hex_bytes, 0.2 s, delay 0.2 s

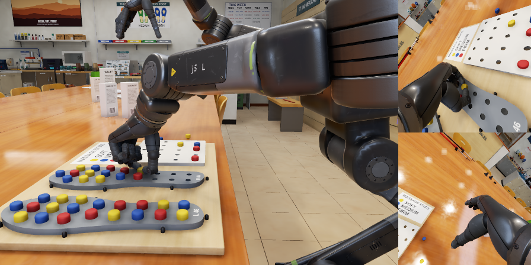R -180 -93 900, 0 100 0, -100 0 6, 96, tips 15 -12 123, 21 106 124, 4 106 125, -13 107 122, -28 104 102. L -116 212 546, 0 100 0, 75 0 -66, 5, tips 17 -32 106, 18 -59 107, 7 -45 64, -10 -43 56, -22 -42 51. Camera 230, 0 22 97, 100 -1 0

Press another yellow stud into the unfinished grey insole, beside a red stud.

7FC8058038008008000008008008008008008008008008008008008008008008008017FF7DC800800800EDC7FB8268067FB7CC808800800800800800800800800800
